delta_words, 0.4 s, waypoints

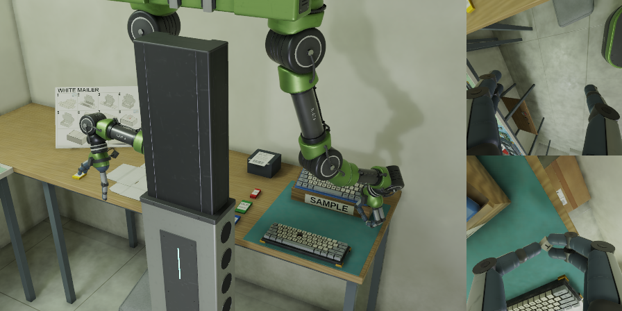R 493 1093 1541, 0 100 0, 55 0 -83, 9, tips 0 -13 128, 12 13 131, -12 12 131. L -516 957 1604, -33 93 14, 67 33 -67, 126, tips 0 75 145, 12 -74 147, -12 -74 147. Base. Camera 1933, 0 47 89, 100 0 0

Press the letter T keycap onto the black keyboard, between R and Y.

R right 1 up 3 ccw 31 close 9t500503499i500497499m500497499 L right 0 cw 1 B500500500
